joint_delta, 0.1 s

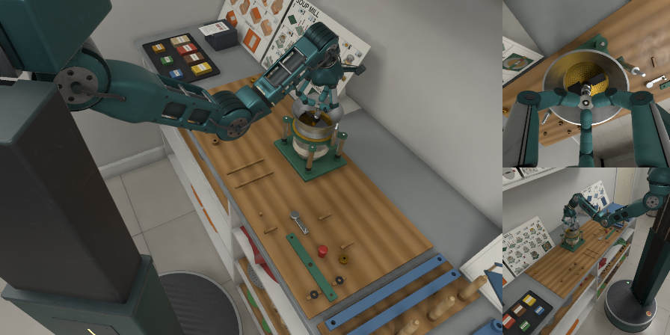R joints 51 45 77 17 -85 158, 465 -423 212, 0 0 -100, -91 41 0, 20, tips 0 -19 136, 16 9 136, -15 9 136. Torso joints 716. Base. Camera -348 -338 864, 65 8 -76, 13 -99 0

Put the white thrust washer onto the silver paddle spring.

R500490489501521494485t500503499i495497497m505497497 B500500500
